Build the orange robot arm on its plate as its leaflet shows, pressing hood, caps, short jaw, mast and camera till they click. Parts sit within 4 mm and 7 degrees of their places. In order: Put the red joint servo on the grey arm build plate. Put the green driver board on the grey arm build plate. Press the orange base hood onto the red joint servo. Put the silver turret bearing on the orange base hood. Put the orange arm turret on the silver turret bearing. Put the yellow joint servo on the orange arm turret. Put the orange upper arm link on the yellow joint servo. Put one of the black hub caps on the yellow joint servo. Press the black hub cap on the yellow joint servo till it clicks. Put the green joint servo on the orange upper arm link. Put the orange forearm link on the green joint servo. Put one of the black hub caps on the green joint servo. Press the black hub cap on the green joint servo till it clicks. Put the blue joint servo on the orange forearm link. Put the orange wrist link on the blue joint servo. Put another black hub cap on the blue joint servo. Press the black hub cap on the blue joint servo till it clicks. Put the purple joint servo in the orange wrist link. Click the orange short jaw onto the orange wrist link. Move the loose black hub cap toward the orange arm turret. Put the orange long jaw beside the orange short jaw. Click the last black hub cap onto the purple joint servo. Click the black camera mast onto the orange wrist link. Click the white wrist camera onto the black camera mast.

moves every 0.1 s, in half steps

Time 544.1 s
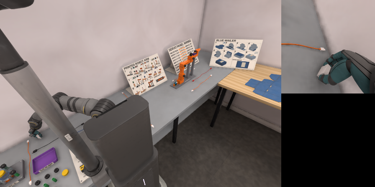C538 R279691392502600497402503520024t513519604i521556606m506556605e373604381

Rt502521494
R501490502i498488497
R502476499t501515497i499491498m500493498
R513460507497500499500t501516496
R533448519494500495500
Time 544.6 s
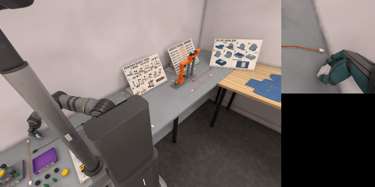C538 R280688392502600497402503520025t513519605i520556606m505556605e373601381

R557442537494500494500
R580442549493500492500t502517496m500492497
R595444556t502519495i499490497m500491496
R602446560496502493500t502521494i498489497m500490496
R604446560496504493500t502522494i498488497
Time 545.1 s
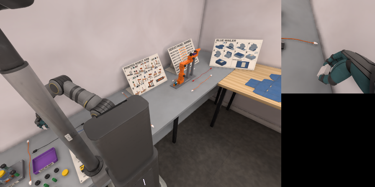C538 R297675402506600493402508521024t513519604i521556606m505556605e384581391

R609448561496506493500
R609448561496506495500
R609452561499506496500
R607454561499506496500
R607458563499508498500
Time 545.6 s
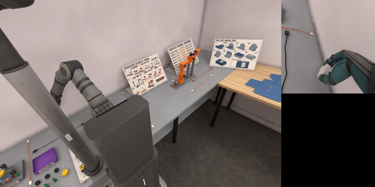C538 R321664416509599491404511525024t513519604i520556606m505556605e403566398

R608458565499510498500
R606460566502512499500
R607462567502514499500
R607466569503514501500
R608470571503516501500
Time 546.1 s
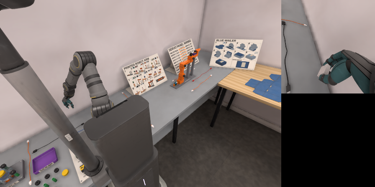C538 R343656429508599491406510534024t512519604i520556606m505555605e423557399

R608474571503518503500
R605476574506522505500
R601478577507526508500
R581482565507524508500t503518495i498489496m500492497
R548490540t503515497i498490497m500493498
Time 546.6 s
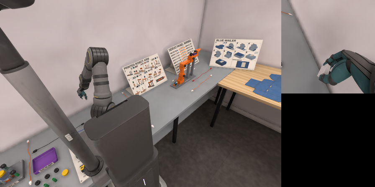C538 R368650447501600495414504550024t512519604i520556606m505555605e440555396

R517498514503506501500
Rt503515496
Rt502516496
hold
R501498502
hold
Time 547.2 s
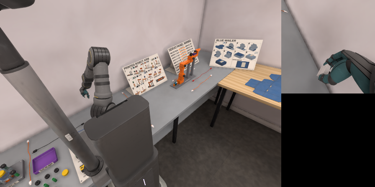C538 R370650448501600496415502553024t513519605i520556606m505555605e441554396

B493500500
B479500500
B464499500
R505496494500500500500 B452499499
B443499499
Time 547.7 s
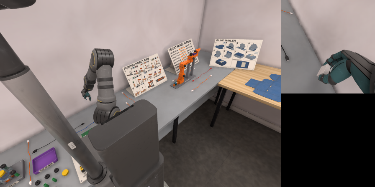C538 R378650439501600496415503553024t513519605i520556606m505555605e449554386

B438499499
B437499500
B441499500
B448500499
B459500499
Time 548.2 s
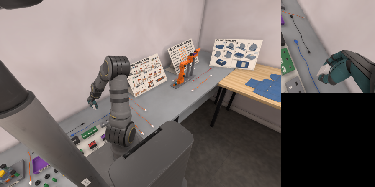C538 R397649415501600496415503553024t513519605i520556606m505555605e467554362

B473500500
B488499500
B498495500
B501489500
B501480500
